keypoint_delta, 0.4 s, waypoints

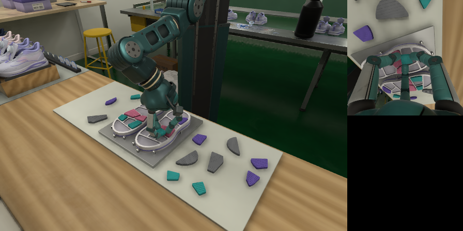R -43 407 489, 0 100 1, -100 0 -5, 24, tips 0 -20 152, 18 10 152, -18 10 152. Base. Camera 1300, -1 59 81, 100 1 0

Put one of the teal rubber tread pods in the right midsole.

R504503495484499499514499498t500505498i494496497m506497498 B500500500
